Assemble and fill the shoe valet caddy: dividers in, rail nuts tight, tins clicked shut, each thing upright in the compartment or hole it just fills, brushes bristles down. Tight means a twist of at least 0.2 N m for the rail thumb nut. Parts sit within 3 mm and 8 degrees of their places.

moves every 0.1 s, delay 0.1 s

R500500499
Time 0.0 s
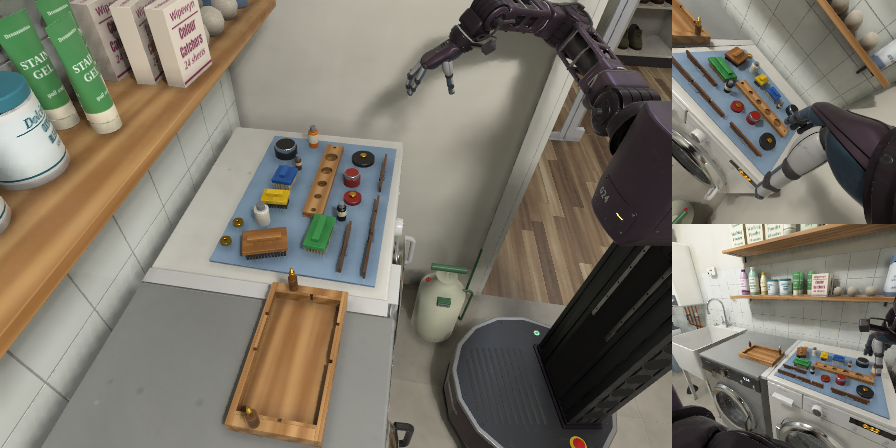C545 R554621479500600500400500499081t513490603i518589604m503589605r489590602l476588586e635595508

B503501502
B512504508
B525509516
B537514524
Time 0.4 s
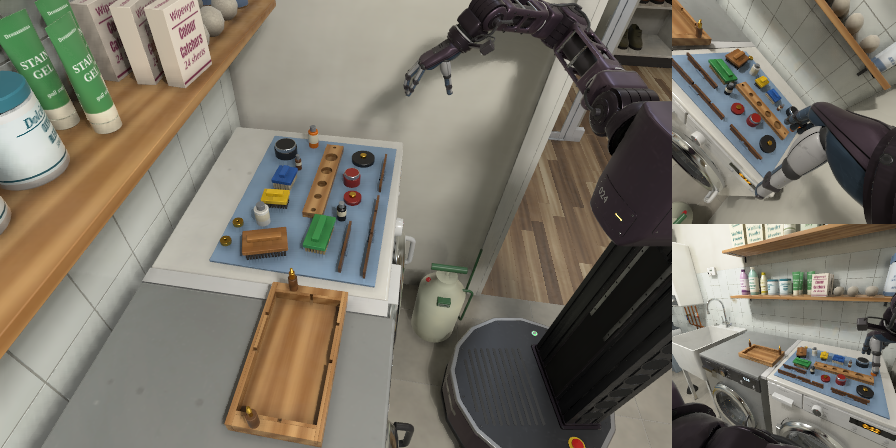C545 R553621478499600500400499498081t513490603i518589604m503589605r489590602l476588586e632595507

B547518530
R496500497 B554521535
B560523539
B561523540
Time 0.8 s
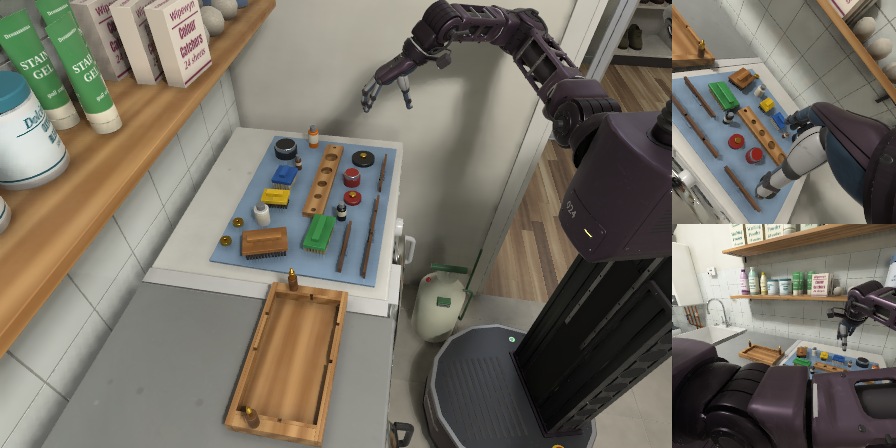C545 R522621458500600500401500489081t513490603i518589604m503589605r489590602l476588586e604595497

B560523540
B557522538
B553520534
B544517528
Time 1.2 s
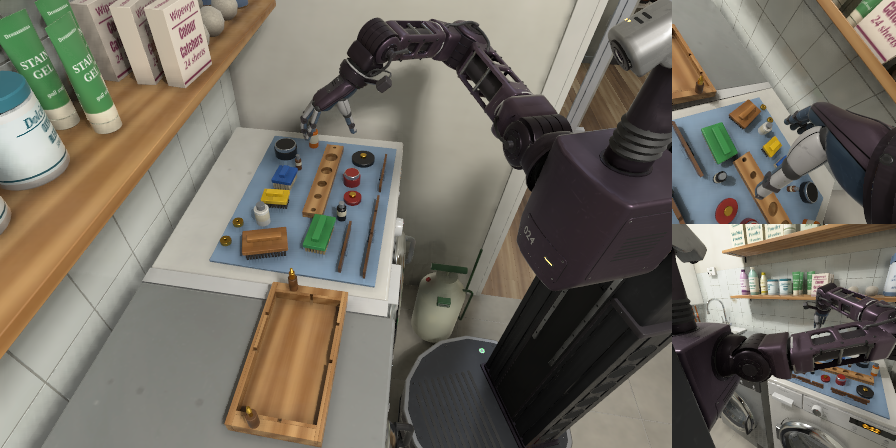C545 R494621435500600500402500479081t513490603i518589604m503589605r489590602l476588586e568595480

B534513522
B522508515
hold
hold
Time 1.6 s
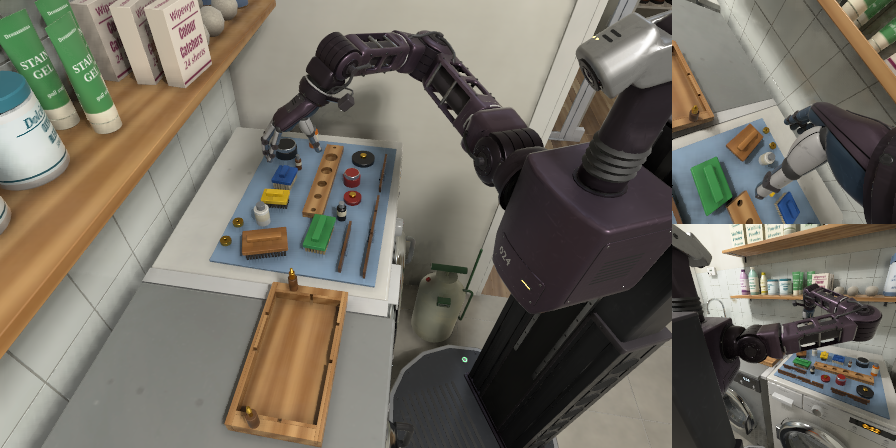C545 R476621418500600500404500472081t513490603i518589604m503589605r489590602l476588586e547596468

hold
hold
hold
hold
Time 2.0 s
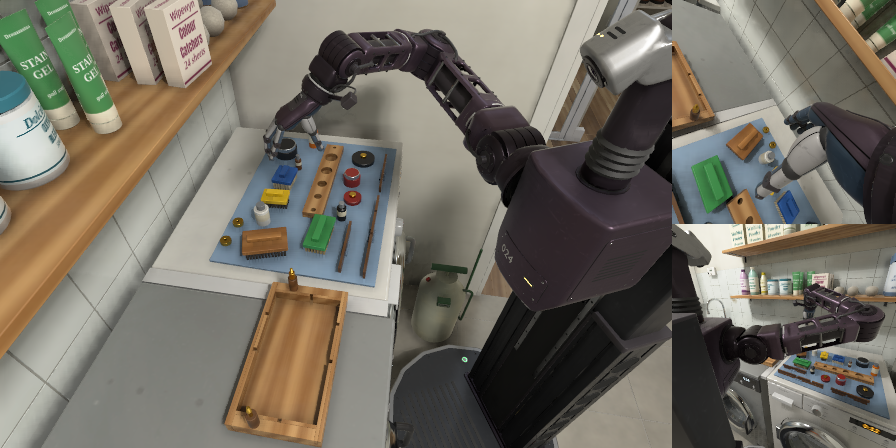C545 R477621418500600500404499472081t513490603i518589604m503589605r489590602l476588586e547595468

hold
hold
hold
Rr500499500
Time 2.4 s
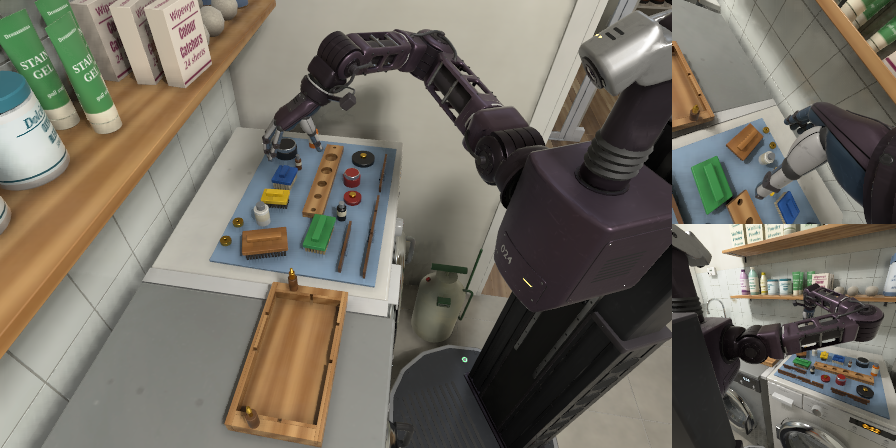C545 R477621418500600500404500472081t513490603i518589604m503589605r489590602l476588586e547595468

Ri501500500m501500500r500483501l501493503
Ri502500500r501456489l503469505
Rm502500500r502447464l506449488
Rr502465456l505455464
Rr501488467l504478461
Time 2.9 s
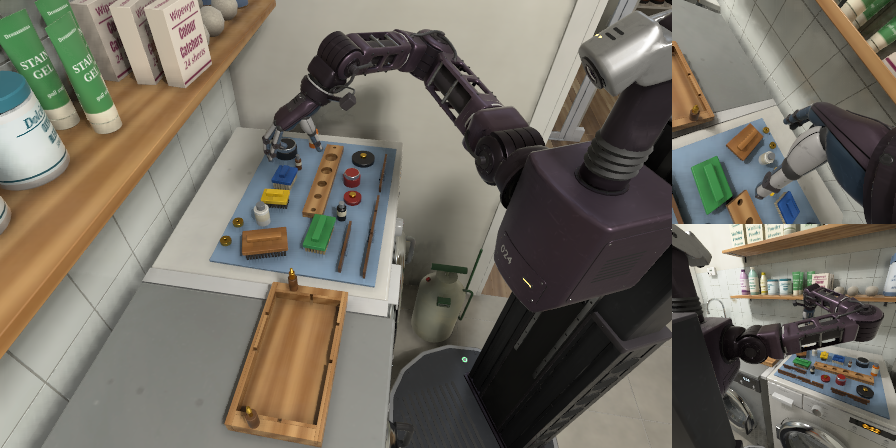C545 R476621418500600500404500472081t513490603i519589604m504589605r490545590l478554590e547595468

Rl501497477
Rr500500496l500501493
Rr500500498l500501498
R500496499l500500499e500498500
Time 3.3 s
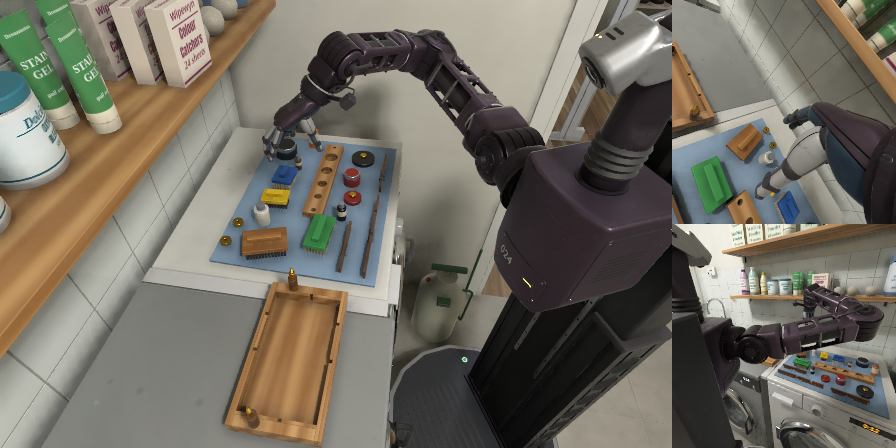C545 R476621418500600500404500472081t513489603i520589604m505589605r491533557l482533552e547595468

R500491499l500500499e500492500
R500484498e500486500
R501479498e500481500
R501474499e500477500
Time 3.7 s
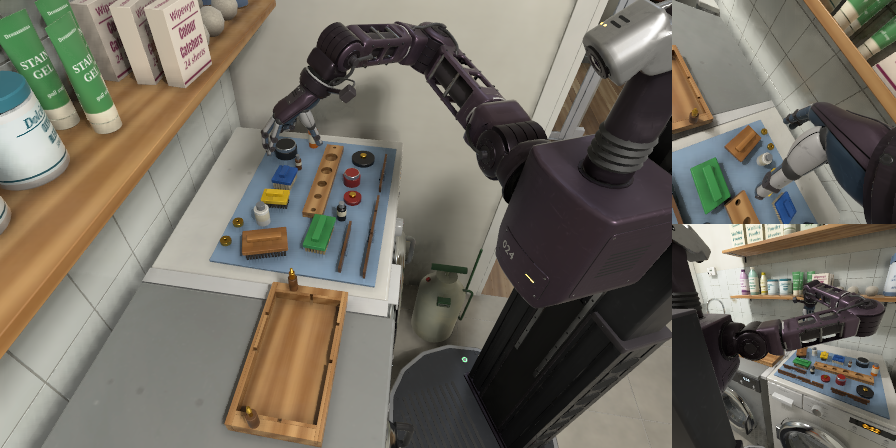C545 R476616418500600500404500472081t513489603i520589604m505589605r492533556l482533550e547591468

R500474499e500477500
R500477499e500479500
R500479499e500480500
R500478499e500480500
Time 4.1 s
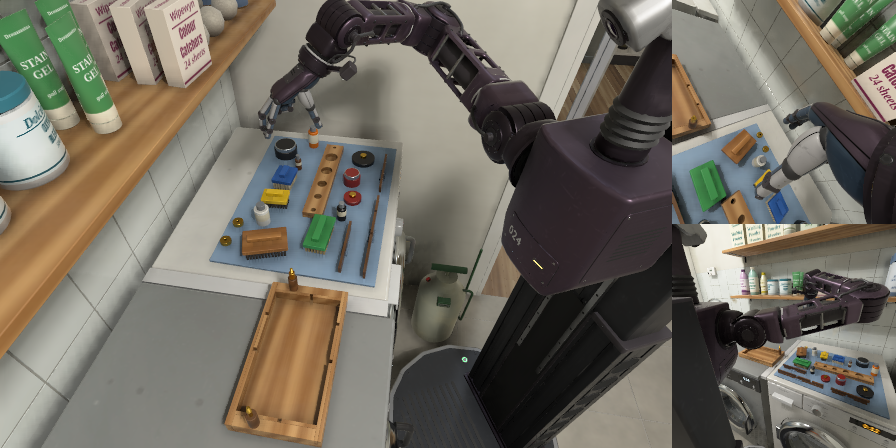C545 R476606418500600500404500472081t513489603i520589604m505589605r492533556l482533550e547581467

R501479499e500481500
R501481499e500483501
R500480498e500482501
R500479498e499481500
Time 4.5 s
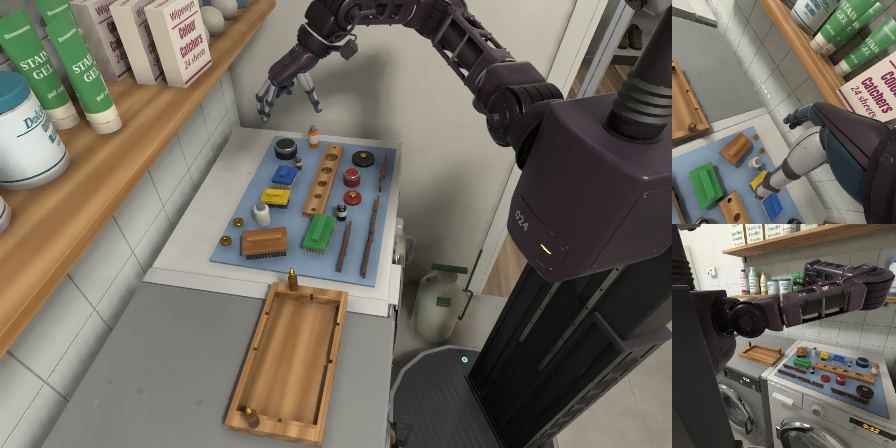C545 R477598418500600500404500472081t513489603i520589604m505589605r492533556l482533550e547573467

R500478499e500481500
R501481499e500483501
R501479499e500481501
R500477498e500478500
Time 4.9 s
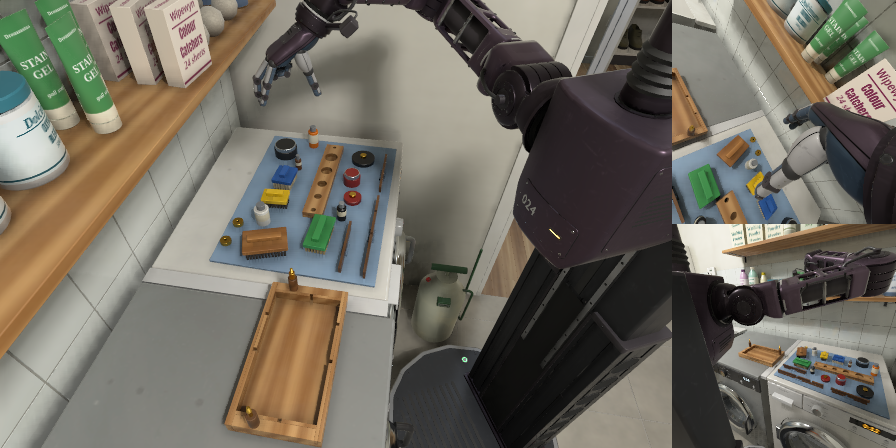C545 R477589418500600500404500472081t513489603i520589604m505589605r492533556l482533550e547564467

R500479498e500481500
R500481499e500484500
R500484499e500487501
R500490499e499491502
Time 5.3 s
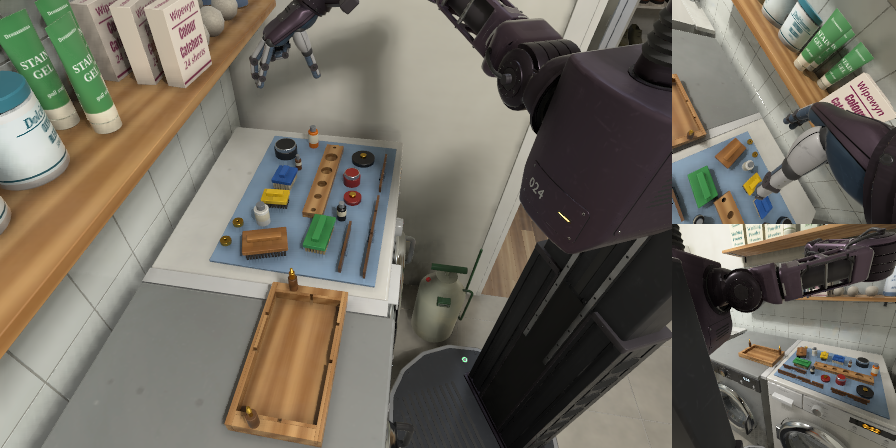C545 R476582418500600500404500472081t513489603i520589604m505589605r492533556l482533550e547556467

hold
hold
hold
hold
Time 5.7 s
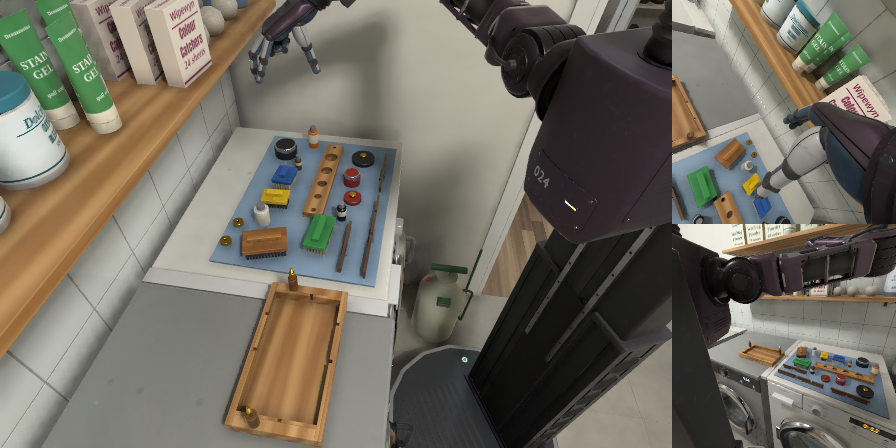C545 R476579418500600500404500472081t513489603i520589604m505589605r492533556l482533550e546553468

hold
R501499498
R502501494497501499500
R503505487491502496500
R505510478483503492500
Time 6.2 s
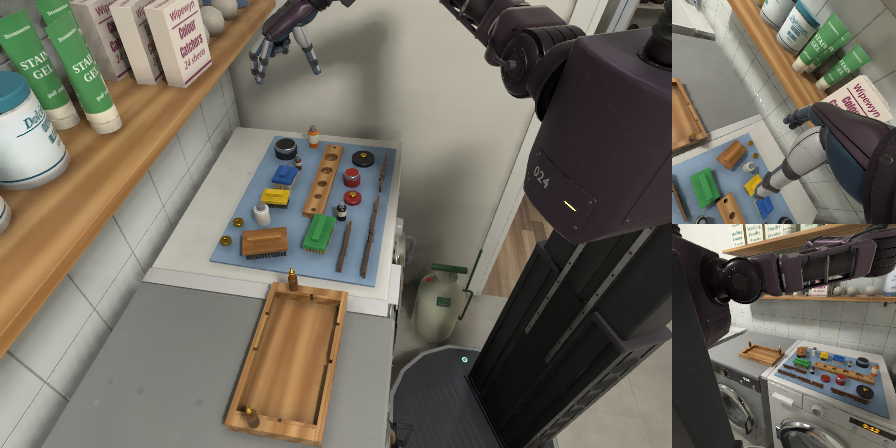C545 R477580417501600497404500473081t513489603i520589604m505589605r492533556l482533550e547553468

R507513469475506488500
R510514461466509484500
R512511455459513478500
R512506452453518471500
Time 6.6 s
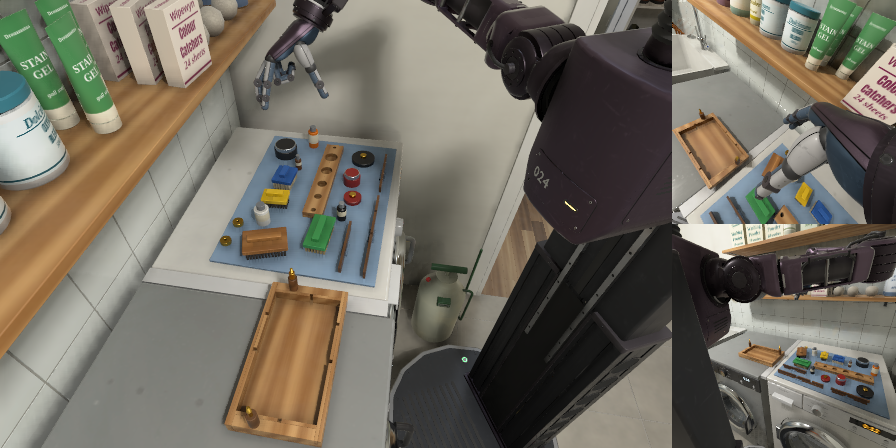C545 R481585402517589458402509481081t513489603i520589604m505589605r492533556l482533550e546557468

R508500455449523463500
R502495461445528455500
R491493472443533448500e503524501
R479496486441537441500
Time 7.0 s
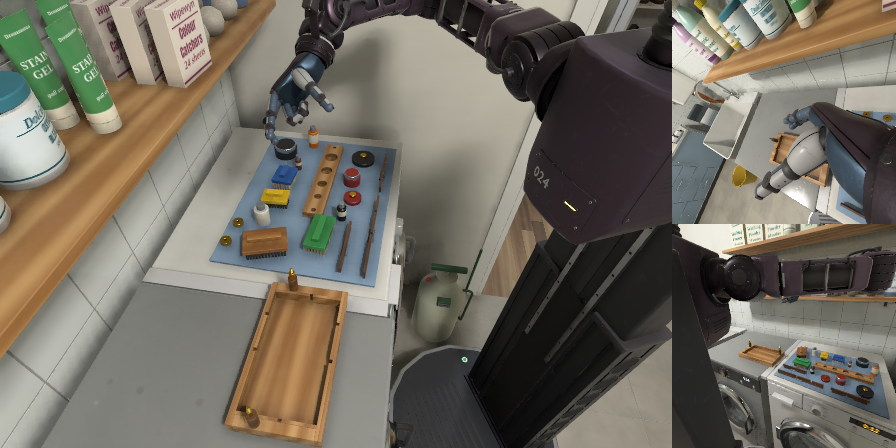C545 R483582384523523406415552492081t513489603i520589604m506589605r492533556l482533550e545564468

R468505503440541434500e504531500
R460517520440543430500e508533501
R458532534439544428500
R463549545440545429500
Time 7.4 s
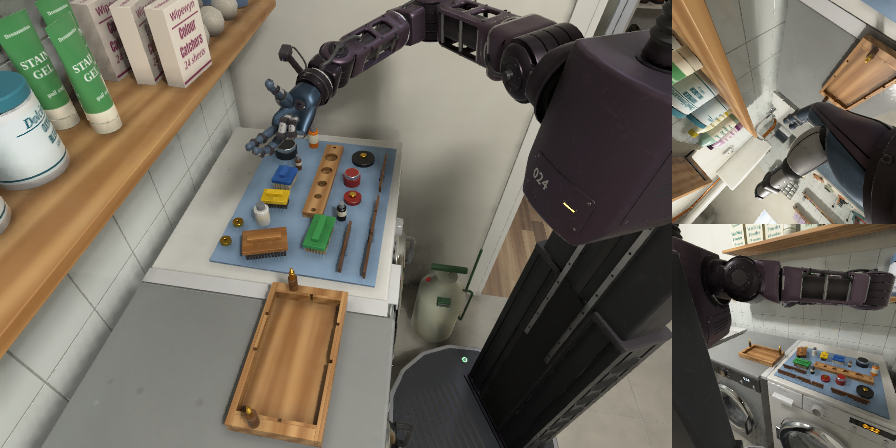C545 R467583388450452428476588458081t513489603i520589604m506589605r492533556l482533550e547575469

R474564551440546430500
R490576550442547432500
R507581546444547435500
R521577538448546441500
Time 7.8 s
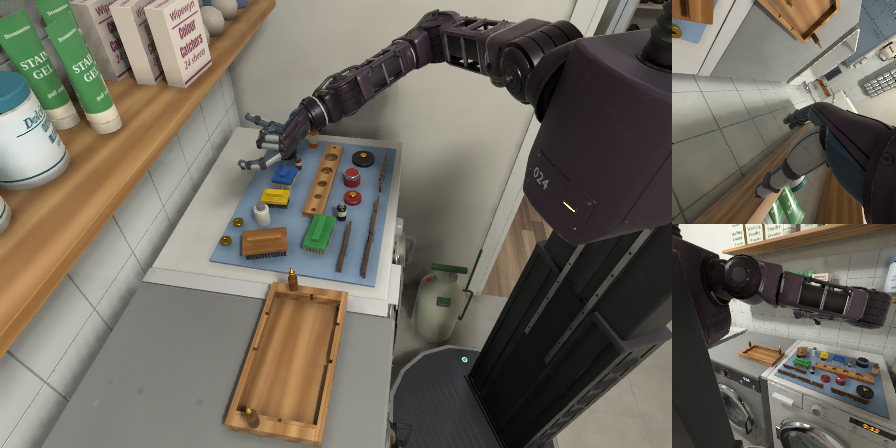C545 R457612411401507508495534406081t513489603i520589604m506589605r492533556l482533550e551585468

R530568530453545448500e515518498
R535556522457544454500e515515498
R536544516462541459500
R534532510468536466500
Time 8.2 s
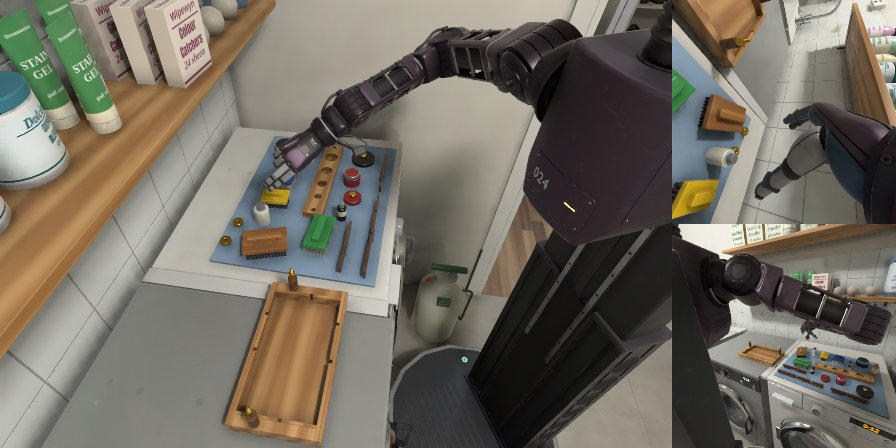C545 R471641424449581528443492419081t513489603i520589604m506589605r492533556l482533550e558593467

R530523505473530472500
R525516502479525477500
R518510501485518483500
R512506500491512489500
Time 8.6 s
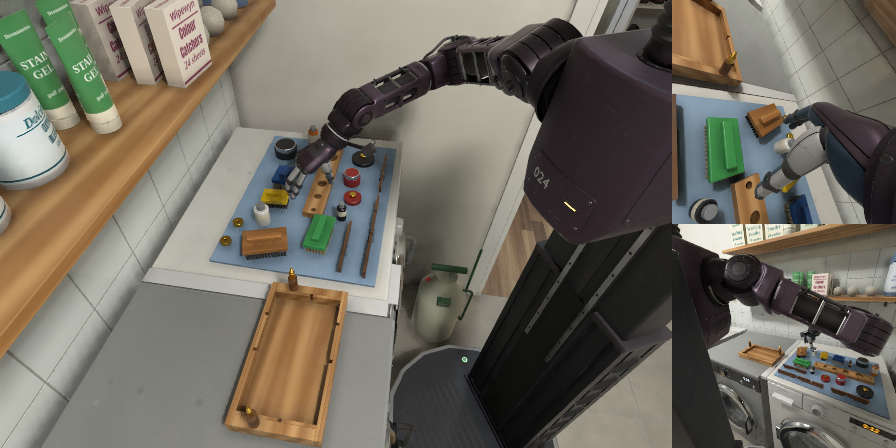C545 R484651426492600506412496452081t513489603i520589604m506589605r492533556l482533550e564598467

R506503499496506494500
hold
hold
hold
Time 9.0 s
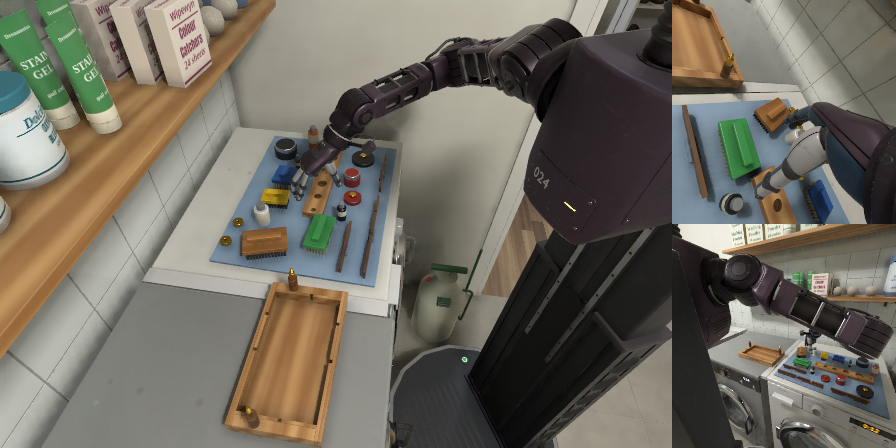C545 R487653426500600500409500459081t513489603i520589604m506589605r492533556l482533550e565599466

hold
hold
R500499498
hold
R500499498
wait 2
R510504497500505500500t500505501i500493501m500494500
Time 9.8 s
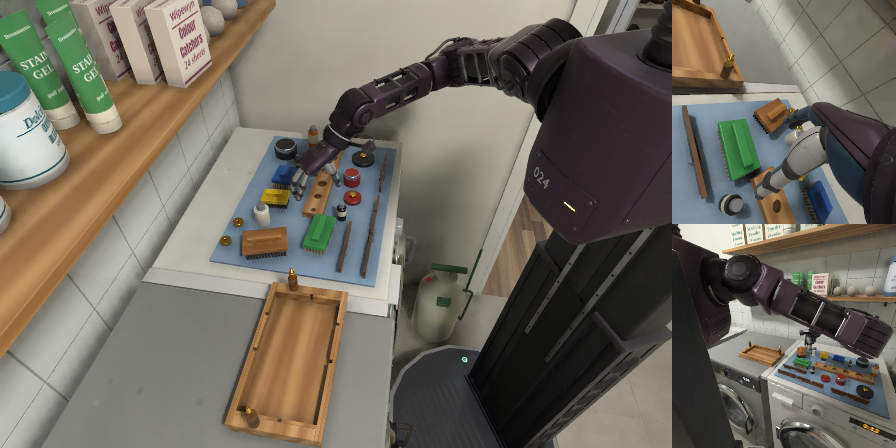C545 R487652425500600500409500459081t513489603i520589604m506589605r492533556l482533550e565599466

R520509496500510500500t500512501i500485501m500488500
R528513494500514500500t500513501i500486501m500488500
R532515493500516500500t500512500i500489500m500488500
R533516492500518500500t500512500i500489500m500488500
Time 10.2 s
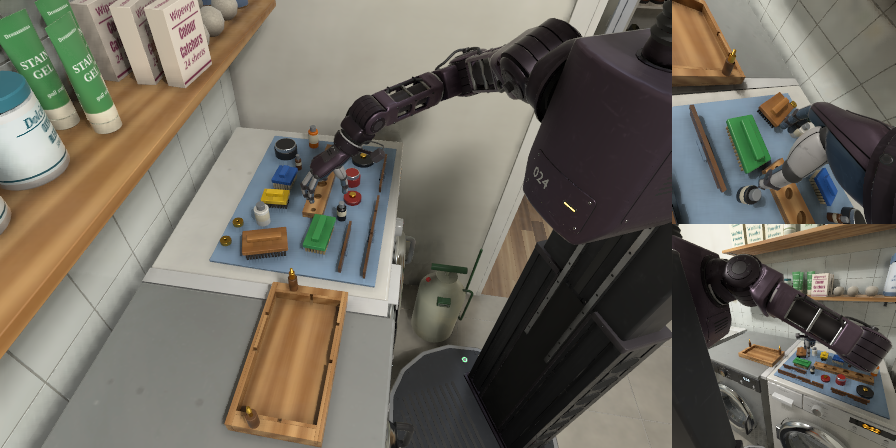C545 R492655424500600500405500468069t513498605i520578606m505581605r492533556l482533550e573605464

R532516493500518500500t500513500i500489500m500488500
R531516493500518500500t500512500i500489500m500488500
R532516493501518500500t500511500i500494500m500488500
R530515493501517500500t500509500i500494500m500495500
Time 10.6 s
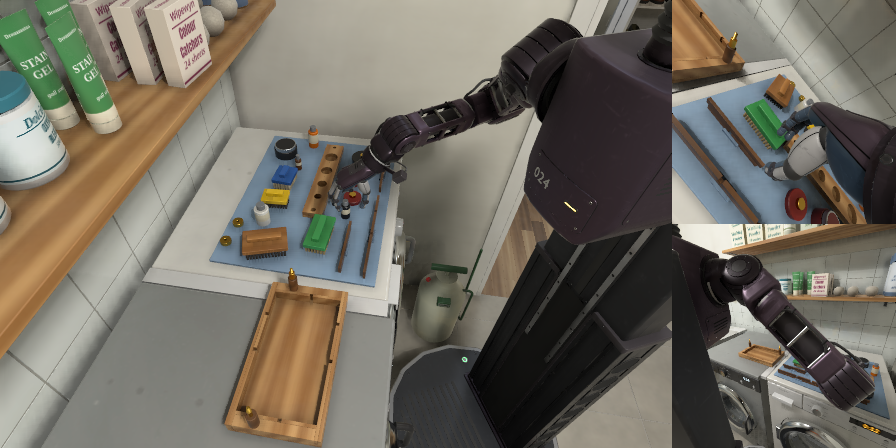C545 R507662421499600499400499496037t513514605i520562606m505564605r492533556l482533550e590616454

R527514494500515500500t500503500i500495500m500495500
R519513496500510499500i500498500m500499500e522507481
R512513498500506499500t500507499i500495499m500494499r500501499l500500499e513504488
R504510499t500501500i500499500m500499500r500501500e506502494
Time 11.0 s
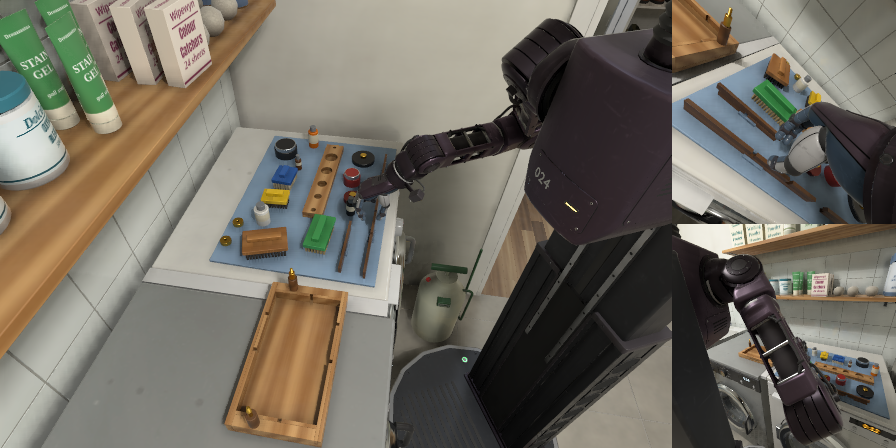C545 R518668419499600500401499517023t513521605i520556606m505557605r492533556l482533550e603622442

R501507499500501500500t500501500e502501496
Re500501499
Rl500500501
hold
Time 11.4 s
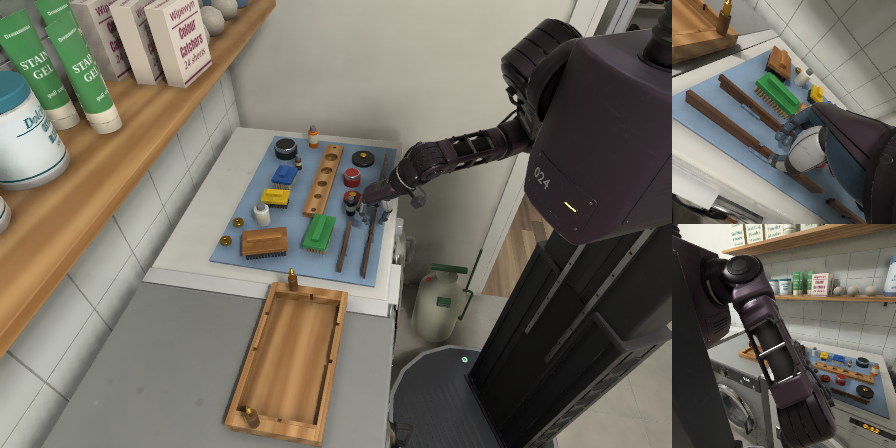C545 R519671419500600500402500519020t513523605i520555606m505556605r492534555l482533550e605623440

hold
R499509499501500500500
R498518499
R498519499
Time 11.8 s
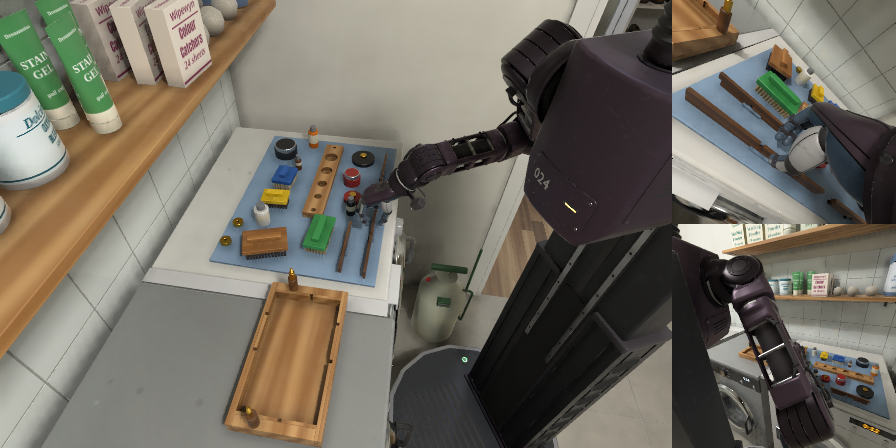C545 R519673419500600500402500519020t513523605i520555606m505556605r492534556l482533550e605623439

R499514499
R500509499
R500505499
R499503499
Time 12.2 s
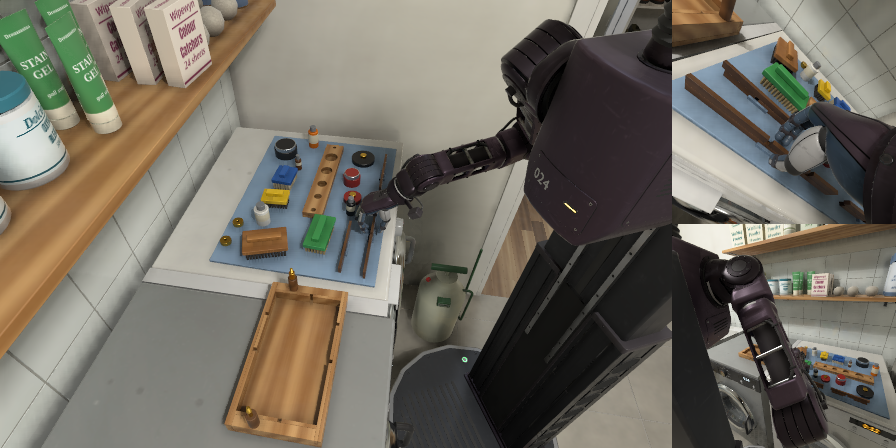C545 R519679419500600500402500519020t513523605i520555606m505556605r492534556l482533550e604625437

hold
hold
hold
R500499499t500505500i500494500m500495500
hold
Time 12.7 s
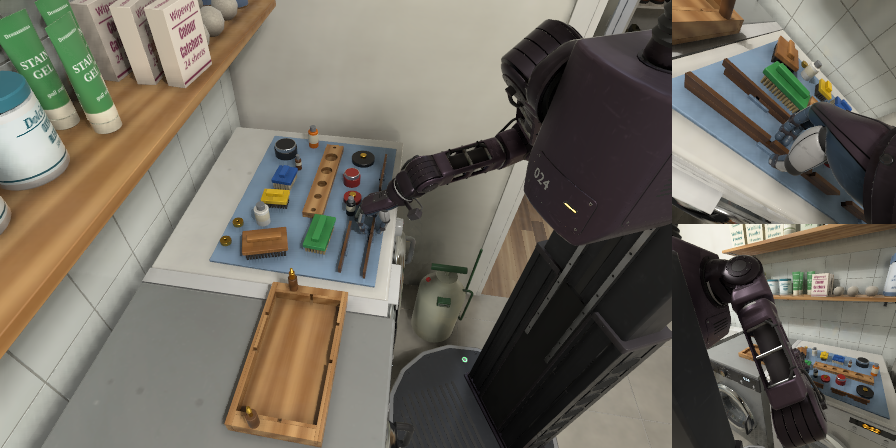C545 R519679419500600500402500519020t513523605i520555606m505556605r492534556l482533550e604625437

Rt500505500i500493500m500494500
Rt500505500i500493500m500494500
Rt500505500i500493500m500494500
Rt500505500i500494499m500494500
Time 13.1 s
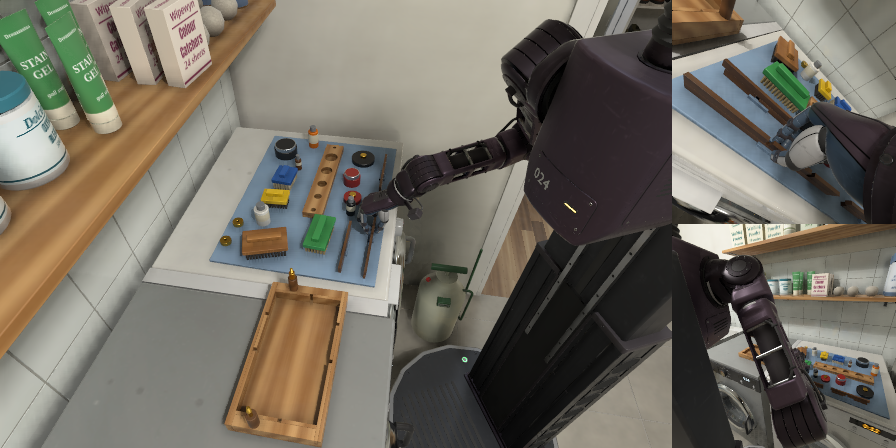C545 R519679419500600500402499519005t513530605i520547606m505548606r492534556l482533550e604625437

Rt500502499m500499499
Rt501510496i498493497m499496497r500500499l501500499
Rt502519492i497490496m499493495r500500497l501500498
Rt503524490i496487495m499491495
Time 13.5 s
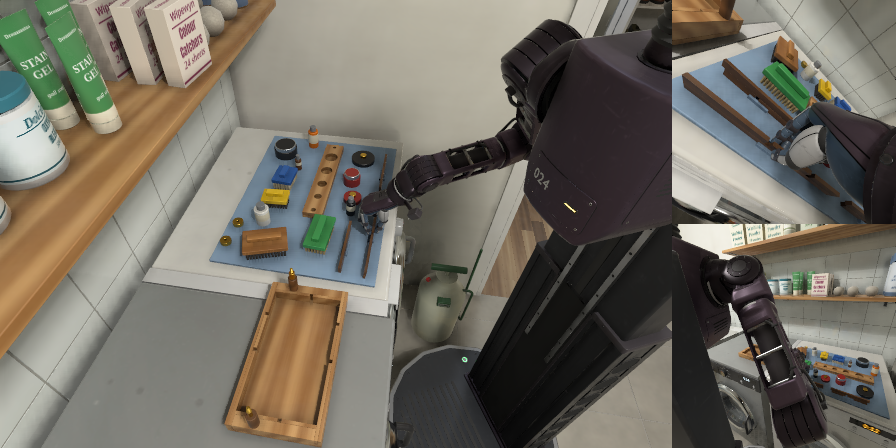C545 R519679419500600500402499519002t513531605i520545606m505546605r492534555l482533550e604625437

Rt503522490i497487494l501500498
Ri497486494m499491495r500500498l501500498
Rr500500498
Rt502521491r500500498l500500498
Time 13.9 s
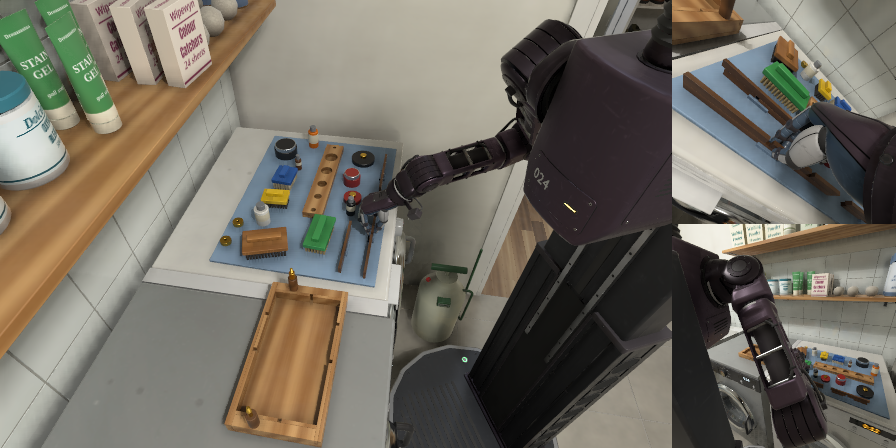C545 R519679419500600500402499519001t513532604i521545606m504546605r492534552l483533547e604625437

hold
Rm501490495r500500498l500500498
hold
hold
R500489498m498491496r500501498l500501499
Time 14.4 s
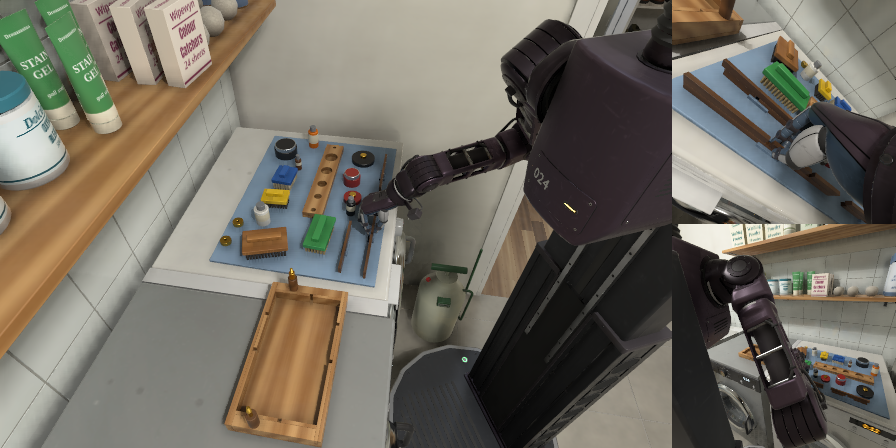C545 R519679419500600500402499519001t513532604i521545606m506545605r492534550l482533545e604625437

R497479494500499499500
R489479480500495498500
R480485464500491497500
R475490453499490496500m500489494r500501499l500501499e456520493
